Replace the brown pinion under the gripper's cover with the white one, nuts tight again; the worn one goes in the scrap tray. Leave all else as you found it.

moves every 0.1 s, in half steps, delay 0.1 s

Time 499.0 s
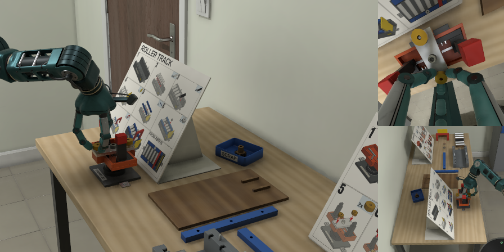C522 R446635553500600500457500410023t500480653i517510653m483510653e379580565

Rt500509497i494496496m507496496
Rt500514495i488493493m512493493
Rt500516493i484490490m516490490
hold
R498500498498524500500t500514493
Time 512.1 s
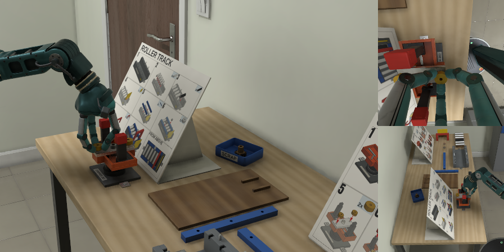C522 R446635553500600500400500509019t500482653i515509652m484509652e366585573

hold
R500496500
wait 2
Rt500510495i489493494m511493494
R498496500500498500500t500504498i496497498m504497498
Rt500499500i501500500m499500500
R500498500500490500500t500499500i501501500
R500498500500454500500t500499500i501501500m499501500
R498500500502414502500t500498500i502501500m498501500
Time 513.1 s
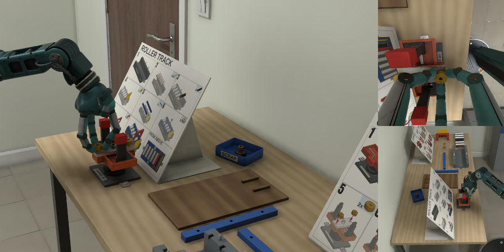C522 R446635553500600500400500506023t500480653i517510653m482510652e366585573

R498500500502392502500t500495500i504502500m496502500
R500500500502388500500t500495499i503502500
R502500500500388498500
R502500500500394498500t500499500
R500500500502430500500t500501500
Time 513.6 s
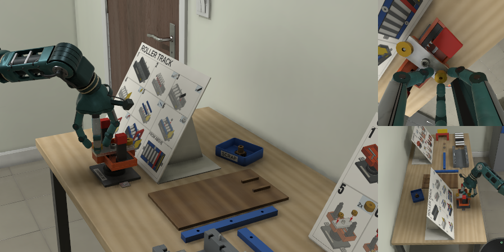C522 R446635553500600499431499428033t500474652i521512653m479512652e374582568

hold
hold
hold
hold
hold
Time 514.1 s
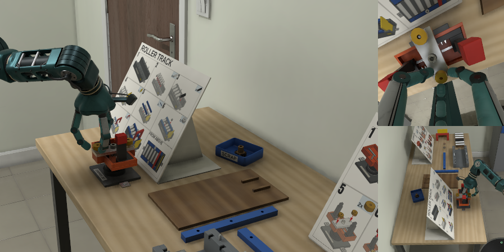C522 R446635553500600500456500410032t500475652i521512653m479512652e379580565

hold
R502502500
hold
R500500500
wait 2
Rt500505500i496497500m504498500
hold
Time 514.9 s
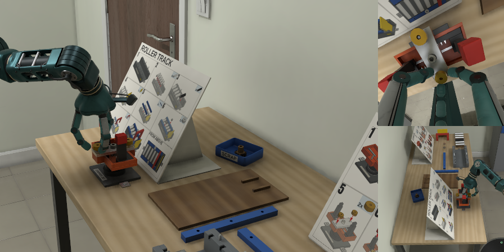C522 R446635553500600500456500410032t500475652i521512653m479512652e379580565

Rt500505500i495497500m504498500
Rt500505500i495497500m504498500
Rt500500499i499500500m504498500
Rt500499499m502499500
R500500500500524500500t500506497i492495496m506497497
R500500500498566500500t500511496i487492493m510494494
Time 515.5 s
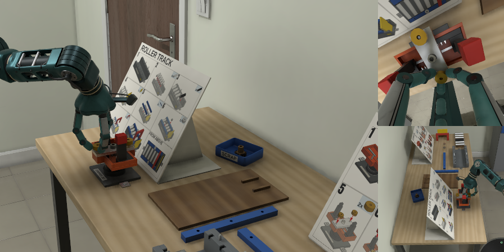C522 R446635553500600500456500410023t500479652i517510653m484509653e379580565

R498500500498600500500t500510497i488493495
R498500500500614500500t500510496i488493494m511493494
R498500500500614500500t500511495i486492493m513493493
R498500500498614500500t500513494i485491491m514492492
R500500500498590498500t500514494i483491490m516491491
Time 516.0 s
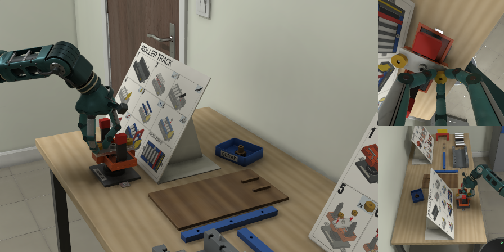C522 R446635553499600500405499469020t500481652i515509653m484509652e369584571

R500500502498548498500
hold
hold
hold
Rt500507497i491495496m508495496
